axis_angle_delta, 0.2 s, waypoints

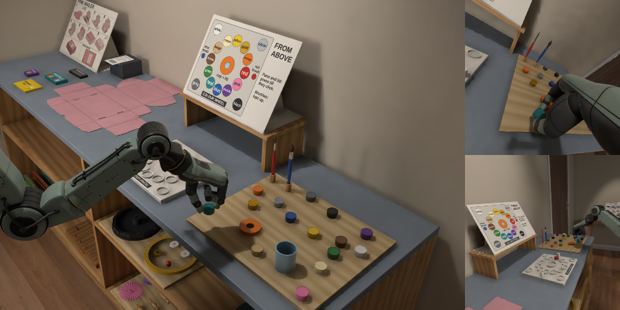R 571 -307 89, 4 -2 -100, 87 -50 4, 12, tips 20 34 148, 21 78 150, 9 53 78, -13 50 70. Base. Camera -131 -1004 831, 64 57 -51, 67 -74 2

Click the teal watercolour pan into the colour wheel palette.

position: 0.3 2.0 1.2; rotation: 0.01 0.00 1.00 1.0; gripper: 0.0; thumb: 0.2 1.7 -0.5; index: 0.3 -1.8 -0.6; middle: 0.0 0.1 -0.2; ring: 0.0 0.1 -0.2
